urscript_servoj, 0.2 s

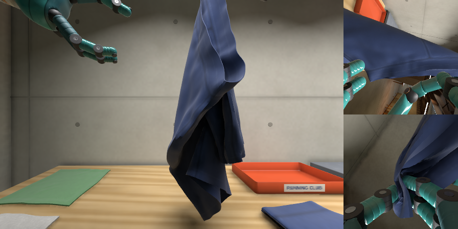R joints 102 59 -36 64 -46 76 17, 519 -110 651, 17 95 -26, -79 -3 -61, 0, tips 0 -8 146, 12 9 148, -12 7 148. L joints 74 84 -39 112 -41 39 -25, 457 111 481, 32 -91 -26, 21 -19 96, 90, tips 0 54 145, 12 -53 147, -12 -53 147. Torso joints 485. Base. Head 0 0. Camera 198 0 314, 100 0 0, 0 -100 0
servoj([1.7838, 1.0372, -0.6251, 1.1087, -0.7981, 1.3333, 0.2884]) # right
rq_move(255) # right
set_thumb([0.000, -0.008, 0.146]) # right
set_index([0.012, 0.009, 0.148]) # right
set_middle([-0.012, 0.007, 0.148]) # right
servoj([1.2988, 1.4639, -0.6879, 1.9536, -0.7173, 0.6786, -0.4342]) # left
rq_move(74) # left
set_thumb([0.000, 0.054, 0.145]) # left
set_index([0.012, -0.053, 0.147]) # left
set_middle([-0.012, -0.053, 0.147]) # left
set_torso([0.485])
set_base([0.000, 0.000, 0.0000])
set_head([-0.0001, 0.0011])

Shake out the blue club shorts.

set_thumb([0.000, 0.024, 0.124]) # right
set_index([0.012, -0.018, 0.133]) # right
set_middle([-0.012, -0.022, 0.132]) # right
servoj([1.1198, 1.5094, -0.6488, 2.0761, -0.6553, 0.4813, -0.4388]) # left
rq_move(73) # left
set_thumb([0.000, 0.055, 0.145]) # left
set_middle([-0.012, -0.052, 0.147]) # left
set_base([0.000, 0.000, 0.0001])
set_head([-0.0001, 0.0041])
